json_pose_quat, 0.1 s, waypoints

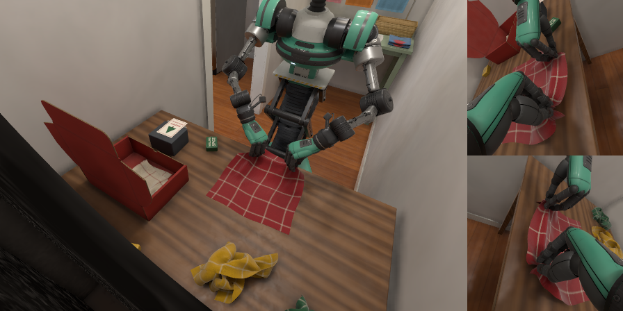R 574 32 49, 2 2 -100, 34 94 2, 0, tips 13 35 125, 21 49 125, 4 51 126, -12 47 121, -28 49 109. L 578 181 67, 1 -2 -100, -39 92 -2, 0, tips 14 -36 125, 21 -49 125, 4 -48 125, -13 -47 121, -28 -49 109. Base. Camera 1219 277 694, -62 -34 -70, -51 86 4
{"right": {"position": [0.574, 0.032, 0.049], "rotation": [0.006, 0.175, 0.985, 0.009], "gripper": 0.000, "thumb": [0.013, 0.035, 0.125], "index": [0.021, 0.049, 0.125], "middle": [0.004, 0.051, 0.126], "ring": [-0.012, 0.047, 0.121], "little": [-0.028, 0.049, 0.109]}, "left": {"position": [0.578, 0.181, 0.067], "rotation": [0.005, -0.202, 0.979, -0.009], "gripper": 0.000, "thumb": [0.014, -0.036, 0.125], "index": [0.021, -0.049, 0.125], "middle": [0.004, -0.048, 0.125], "ring": [-0.013, -0.047, 0.121], "little": [-0.028, -0.049, 0.109]}, "base": [0.000, 0.000, 0.000]}

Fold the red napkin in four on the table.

{"right": {"position": [0.575, 0.025, 0.083], "rotation": [0.006, 0.206, 0.978, 0.018], "thumb": [0.016, 0.049, 0.121], "index": [0.020, 0.041, 0.122], "middle": [0.004, 0.048, 0.124], "little": [-0.028, 0.048, 0.109]}, "left": {"position": [0.574, 0.180, 0.085], "rotation": [0.006, -0.210, 0.977, -0.016], "gripper": 0.001, "thumb": [0.016, -0.051, 0.120], "index": [0.020, -0.044, 0.123], "middle": [0.004, -0.045, 0.124], "little": [-0.028, -0.050, 0.109]}}
